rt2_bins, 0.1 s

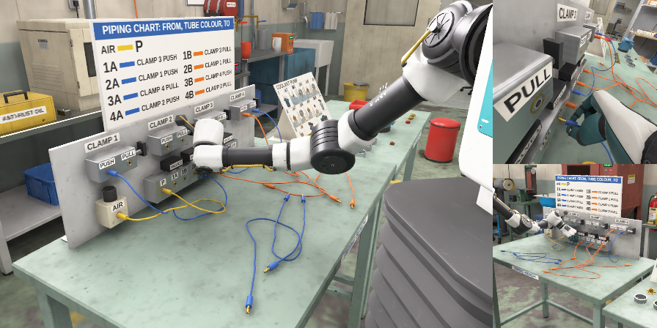R 424 -675 59, 35 -26 -90, -60 -80 0, 1, tips 16 36 124, 16 58 125, 6 45 63, -10 43 56, -22 42 51. Base. Camera 433 385 528, -12 -92 -38, -99 13 1

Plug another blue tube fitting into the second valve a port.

0 128 128 128 128 128 128 255 128 128 128 128 128 128 128 128 128 128 128 128 128 128 128 128 128 128
